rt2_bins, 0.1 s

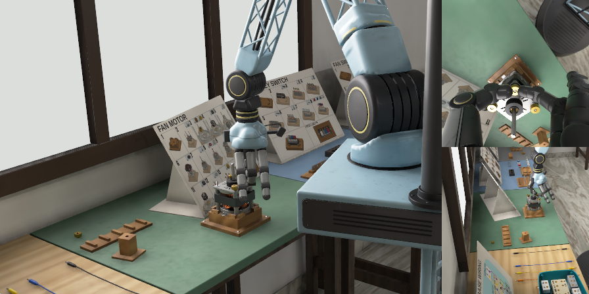R 488 -289 918, 0 0 -100, -49 87 0, 8, tips 0 -17 155, 30 107 170, 0 14 158, -30 109 170. Base. Camera -184 1257 1524, 42 -86 -29, -90 -42 -6

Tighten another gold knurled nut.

0 129 128 129 128 128 128 234 128 126 128 128 130 127 128 129 128 128 129 127 128 128 128
